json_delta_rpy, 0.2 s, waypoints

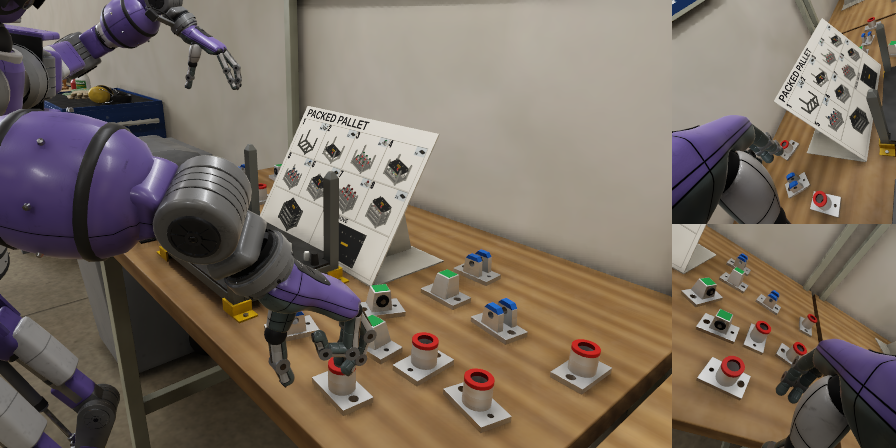R 529 -526 112, -1 0 -100, 97 24 -1, 49, tips 15 15 124, 24 79 125, 6 79 125, -10 40 66. L 403 370 309, 1 0 -100, -95 30 -1, 96, tips 15 12 123, 21 -106 124, 4 -106 125, -13 -107 122. Base. Camera 465 -983 451, 17 92 -36, 98 -18 0

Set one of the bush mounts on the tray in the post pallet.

{"right": {"position": {"x": -0.7, "y": 0.6, "z": 0.6}, "rotation": {"roll": -0.1, "pitch": 0.0, "yaw": 0.0}, "thumb": {"thumb_x": 0.1, "thumb_y": -0.1, "thumb_z": 0.0}, "index": {"index_x": 0.1, "index_y": 0.1, "index_z": 0.0}, "middle": {"middle_x": -0.1, "middle_y": -0.7, "middle_z": 0.0}, "ring": {"ring_x": 0.0, "ring_y": -0.5, "ring_z": -0.5}}, "left": {"position": {"x": -1.1, "y": 0.5, "z": 0.3}, "rotation": {"roll": -0.1, "pitch": -0.2, "yaw": 0.0}}, "base": {"forward": 4.3, "left": -1.5, "turn_left": -1.3}}
